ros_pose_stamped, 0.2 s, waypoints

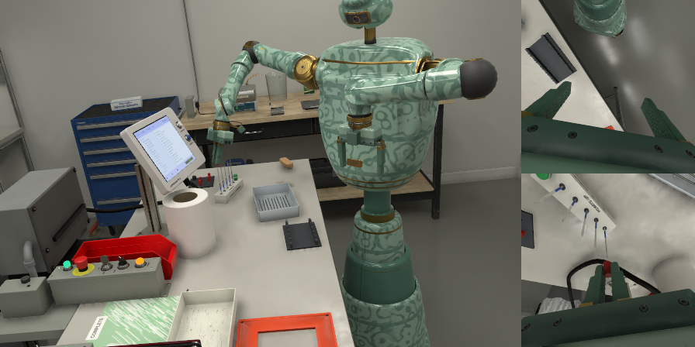R 310 -512 176, 34 -5 -94, 15 99 0, 11. L 321 134 273, 0 0 -100, 0 100 0, 110. Base. Camera 1387 790 769, -66 -66 -37, -67 73 -11
right_pose: {position: {x: 0.3097, y: -0.5122, z: 0.1765}, orientation: {x: 0.074, y: 0.982, z: -0.015, w: 0.172}}
right_gripper: {position: 0.0105}
left_pose: {position: {x: 0.3213, y: 0.1339, z: 0.2727}, orientation: {x: 0.001, y: -1.000, z: 0.001, w: 0.001}}
left_gripper: {position: 0.1100}
base: {forward: 0.0000, left: 0.0000, turn_left: 0.000}

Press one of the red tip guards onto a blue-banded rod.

right_pose: {position: {x: 0.3133, y: -0.5109, z: 0.1662}, orientation: {x: 0.074, y: 0.982, z: -0.015, w: 0.172}}
right_gripper: {position: 0.0008}
left_pose: {position: {x: 0.3213, y: 0.1340, z: 0.2724}, orientation: {x: 0.001, y: -1.000, z: 0.001, w: 0.001}}
base: {forward: -0.0006, left: 0.0002, turn_left: 0.000}
